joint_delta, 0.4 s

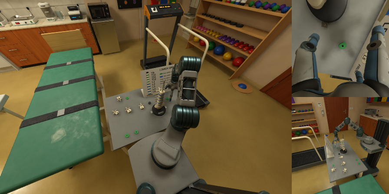R joints 55 -26 46 94 0 40 3, 525 -342 100, 0 0 -100, 85 -53 0, 160, tips 0 -91 158, 116 0 145, 0 92 158, -116 0 146. Torso joints 593. Base. Head -22 52. Camera 10 135 858, 58 -23 -78, -37 -93 0

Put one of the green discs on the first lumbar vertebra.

R498500509499500492501481t500512499i508500493m500488499r491500492 B500500500
